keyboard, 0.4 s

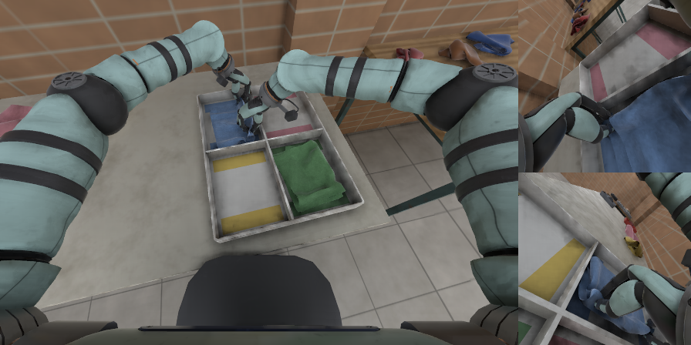R -28 413 358, -4 100 0, -100 -4 0, 0, tips 12 34 103, 14 47 104, 3 46 104. L -66 420 494, -14 98 -10, -82 -17 -55, 0, tips 13 -37 103, 21 -47 105, 4 -45 105. Base. Head 0 49. Camera 449, 0 89 46, 100 0 0

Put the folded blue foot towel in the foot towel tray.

R> a5 r1 z11 thumb -3 -26 11 index 2 19 7 middle 0 12 4 L> d2 w1 z9 thumb -3 26 11 index 1 -16 7 middle 0 -11 4
